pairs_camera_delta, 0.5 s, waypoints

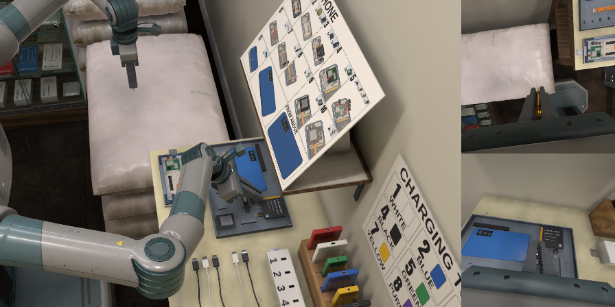R 75 117 1426, 59 39 71, 20 78 -60, 8. L -296 -217 1524, -5 62 79, 22 77 -59, 10. Base. Camera 1219, 5 -62 -79

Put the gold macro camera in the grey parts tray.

R: position x=+1 y=+6 z=+5 rotation rx=+0.0 ry=+0.1 rz=-0.1 grip=+5 | L: position x=+0 y=+0 z=+0 grip=-10 | base forward=+0 left=+0 turn_left=+0.0
